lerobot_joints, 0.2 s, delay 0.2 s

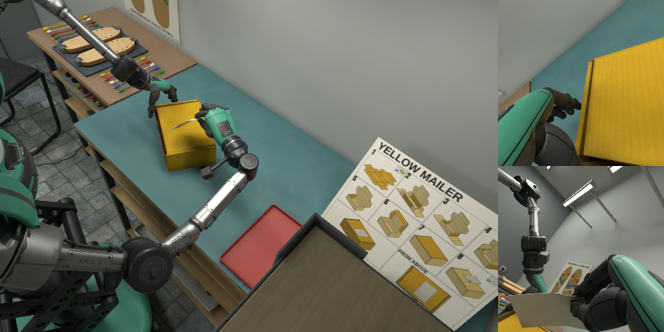R joints 51 19 -34 66 133 -70 -84, 543 22 198, -4 88 -47, -1 47 88, 0, tips 15 40 123, 21 50 125, 4 50 125, -13 48 122, -28 49 109. L joints -47 134 28 115 55 -48 102, 515 259 65, -1 0 -100, -95 -32 1, 94, tips 15 8 124, 21 -101 126, 4 -101 125, -12 -101 122, -28 -98 106. Torso joints 272. Base. Camera 242 -609 826, 40 50 -76, 84 -53 10
{"right_j1.pos": 50.9, "right_j2.pos": 18.8, "right_j3.pos": -34.4, "right_j4.pos": 65.9, "right_j5.pos": 133.3, "right_j6.pos": -70.4, "right_j7.pos": -83.7, "right_grip.pos": 0, "right_thumb_x.pos": 15.3, "right_thumb_y.pos": 39.5, "right_thumb_z.pos": 123.4, "right_index_x.pos": 21.1, "right_index_y.pos": 49.7, "right_index_z.pos": 125.1, "right_middle_x.pos": 3.9, "right_middle_y.pos": 50.4, "right_middle_z.pos": 124.6, "right_ring_x.pos": -12.6, "right_ring_y.pos": 47.5, "right_ring_z.pos": 121.6, "right_little_x.pos": -27.6, "right_little_y.pos": 48.6, "right_little_z.pos": 109.5, "left_j1.pos": -47.2, "left_j2.pos": 134.3, "left_j3.pos": 28.1, "left_j4.pos": 114.5, "left_j5.pos": 54.5, "left_j6.pos": -47.7, "left_j7.pos": 101.6, "left_grip.pos": 98, "left_thumb_x.pos": 14.8, "left_thumb_y.pos": 8.2, "left_thumb_z.pos": 123.9, "left_index_x.pos": 21.0, "left_index_y.pos": -100.6, "left_index_z.pos": 125.7, "left_middle_x.pos": 3.6, "left_middle_y.pos": -101.2, "left_middle_z.pos": 125.1, "left_ring_x.pos": -12.4, "left_ring_y.pos": -101.1, "left_ring_z.pos": 121.9, "left_little_x.pos": -27.5, "left_little_y.pos": -98.0, "left_little_z.pos": 105.6, "t1.pos": 272.2, "forward.pos": 0.0, "left.pos": 0.0, "turn_left.pos": 0.0}

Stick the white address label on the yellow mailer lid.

{"right_j1.pos": 50.9, "right_j2.pos": 18.8, "right_j3.pos": -34.4, "right_j4.pos": 65.8, "right_j5.pos": 133.3, "right_j6.pos": -70.5, "right_j7.pos": -83.7, "right_grip.pos": 0, "right_thumb_x.pos": 17.3, "right_thumb_y.pos": 55.8, "right_thumb_z.pos": 117.1, "right_index_x.pos": 20.2, "right_index_y.pos": 37.7, "right_index_z.pos": 119.1, "right_middle_x.pos": 4.4, "right_middle_y.pos": 45.1, "right_middle_z.pos": 121.9, "right_ring_x.pos": -12.5, "right_ring_y.pos": 48.0, "right_ring_z.pos": 121.9, "right_little_x.pos": -27.5, "right_little_y.pos": 48.5, "right_little_z.pos": 109.5, "left_j1.pos": -50.1, "left_j2.pos": 137.9, "left_j3.pos": 29.1, "left_j4.pos": 105.5, "left_j5.pos": 59.2, "left_j6.pos": -37.9, "left_j7.pos": 89.7, "left_grip.pos": 96, "left_thumb_x.pos": 15.8, "left_thumb_y.pos": 6.1, "left_thumb_z.pos": 124.9, "left_index_x.pos": 21.0, "left_index_y.pos": -100.8, "left_index_z.pos": 125.7, "left_middle_x.pos": 3.6, "left_middle_y.pos": -101.3, "left_middle_z.pos": 125.1, "left_ring_x.pos": -12.4, "left_ring_y.pos": -101.3, "left_ring_z.pos": 121.8, "left_little_x.pos": -28.3, "left_little_y.pos": -100.8, "left_little_z.pos": 103.7, "t1.pos": 272.2, "forward.pos": 0.0, "left.pos": 0.0, "turn_left.pos": 0.0}
